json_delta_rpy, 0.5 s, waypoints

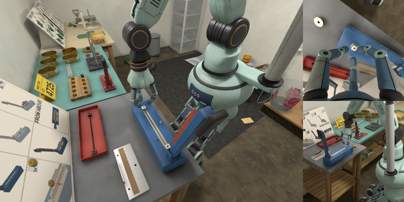R 364 -39 98, 1 5 -100, 19 98 5, 28, tips 0 -22 146, 19 11 146, -20 11 146. Base. Camera 586 342 498, -42 -61 -67, -81 58 -2

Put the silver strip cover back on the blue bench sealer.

{"arm": {"position": {"x": 61.3, "y": 51.2, "z": 7.6}, "rotation": {"roll": -2.1, "pitch": 0.0, "yaw": 33.2}, "thumb": {"thumb_x": 0.0, "thumb_y": -0.2, "thumb_z": 0.0}, "index": {"index_x": -0.2, "index_y": 0.0, "index_z": 0.0}, "middle": {"middle_x": 0.2, "middle_y": 0.0, "middle_z": 0.0}}, "base": {"forward": -0.1, "left": 0.1, "turn_left": 0.0}}
